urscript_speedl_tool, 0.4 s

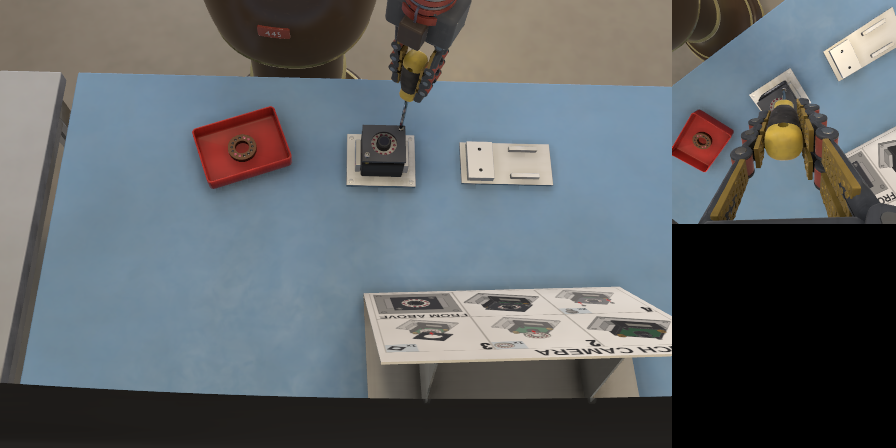R 121 799 529, 0 100 1, 86 1 -52, 30. Base. Camera 1029, 1 94 35, 100 -1 0

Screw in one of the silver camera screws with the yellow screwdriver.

speedl(in_tool([0.001, -0.003, 0.000, -0.02, 0.00, 2.23]), a=5)
rq_move(255)
set_base([0.000, 0.000, 0.000])
